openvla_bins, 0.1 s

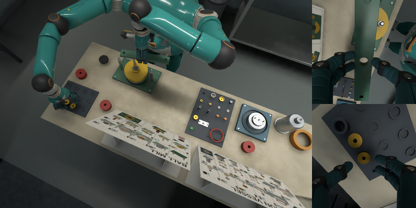R -443 -2 907, 0 34 94, 78 -58 21, 41, tips 0 -30 145, 12 29 147, -12 29 147. L -50 -213 773, 0 34 94, 18 -92 34, 28, tips 0 22 145, 12 -23 146, -12 -23 146. Base. Camera 917, 0 -34 -94

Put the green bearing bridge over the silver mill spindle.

128 128 128 128 128 128 83 128 128 128 128 128 128 128 128 128 121 122 130 128 131 134 27 128 128 128 128 128 128 128 128 128 128 128 128
